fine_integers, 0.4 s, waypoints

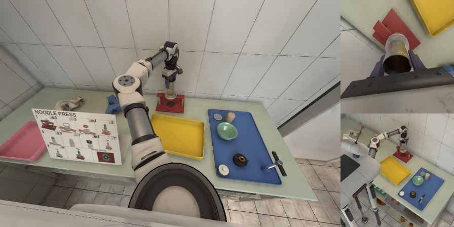R 889 74 1004, 0 0 -100, -84 54 0, 59. Base. Camera 246 8 1473, 64 7 -77, 11 -99 0
88910,7442,100448,15037,-27557,14,5927,0,0,0

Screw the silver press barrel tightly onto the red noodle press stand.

88908,7433,100447,14961,-27599,16,7831,-2,0,1
